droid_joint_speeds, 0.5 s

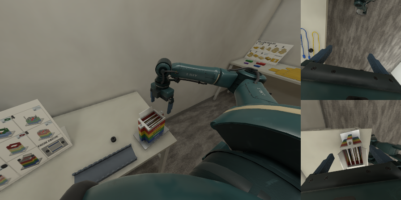R joints 77 67 -75 114 -93 95 128, 406 -302 209, 0 0 -100, -99 -15 0, 110. L joints 91 138 -85 140 -86 94 -88, 131 459 227, 0 0 -100, -100 0 0, 110. Torso joints 440. Base. Head -32 40. Camera 101 -45 578, 65 -41 -64, -53 -85 0

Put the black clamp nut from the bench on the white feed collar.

[0.13, -0.34, -0.09, -0.06, 0.01, 0.04, -0.13, 0.49, 0.00, 0.00, 0.01, 0.00, 0.01, 0.00, 0.00, 0.00, -0.002, 0.000, 0.000, 0.000, 0.00, 0.00]
